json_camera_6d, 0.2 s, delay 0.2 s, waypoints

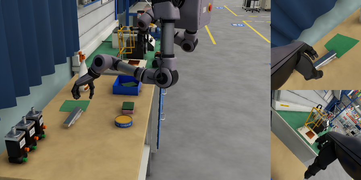R 38 -304 2048, 4 89 45, -8 -44 89, 96, tips 15 -12 123, 26 105 124, 5 106 125, -16 106 122, -40 102 103. L -261 31 1534, -2 92 38, 99 8 -15, 48, tips 15 -16 124, 23 -78 126, 5 -78 125, -14 -78 122, -35 -79 109. Base. Camera 750, 1 -92 -38
{"right": {"position": [0.038, -0.304, 2.048], "rotation": [-0.996, 0.071, -0.057, -0.083, -0.444, 0.892], "gripper": 0.096, "thumb": [0.015, -0.012, 0.123], "index": [0.026, 0.105, 0.124], "middle": [0.005, 0.106, 0.125], "ring": [-0.016, 0.106, 0.122], "little": [-0.040, 0.102, 0.103]}, "left": {"position": [-0.261, 0.031, 1.534], "rotation": [0.171, -0.375, 0.911, 0.985, 0.081, -0.152], "gripper": 0.048, "thumb": [0.015, -0.016, 0.124], "index": [0.023, -0.078, 0.126], "middle": [0.005, -0.078, 0.125], "ring": [-0.014, -0.078, 0.122], "little": [-0.035, -0.079, 0.109]}, "base": [0.000, 0.000, 0.000]}

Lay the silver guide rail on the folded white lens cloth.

{"right": {"position": [0.038, -0.304, 2.049], "rotation": [-0.995, 0.077, -0.065, -0.093, -0.440, 0.893], "gripper": 0.096, "thumb": [0.015, -0.012, 0.123], "index": [0.026, 0.105, 0.124], "middle": [0.005, 0.106, 0.125], "ring": [-0.016, 0.106, 0.122], "little": [-0.040, 0.102, 0.103]}, "left": {"position": [-0.235, 0.011, 1.526], "rotation": [0.172, -0.377, 0.910, 0.985, 0.076, -0.155], "gripper": 0.048, "thumb": [0.015, -0.014, 0.124], "index": [0.024, -0.078, 0.126], "middle": [0.005, -0.079, 0.125], "ring": [-0.014, -0.079, 0.122], "little": [-0.035, -0.079, 0.109]}, "base": [0.000, 0.000, 0.000]}
